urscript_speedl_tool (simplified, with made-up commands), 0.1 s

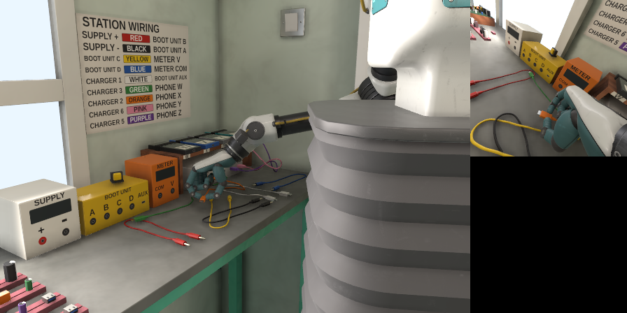R -83 337 943, -14 96 -25, -98 -10 16, 2, tips 18 34 106, 18 57 108, 7 45 65, -10 42 58, -22 41 52. Base. Camera 361, 0 23 97, 100 0 0

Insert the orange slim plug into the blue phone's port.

speedl(in_tool([0.010, 0.009, -0.049, -0.20, -0.04, 0.51]), a=5)
rq_move(255)
set_thumb([0.000, 0.000, 0.000])
set_index([0.000, 0.000, 0.000])
set_middle([0.000, -0.001, -0.010])
set_ring([-0.009, 0.008, -0.010])
set_little([0.000, 0.000, 0.000])
set_base([0.000, 0.000, 0.00])
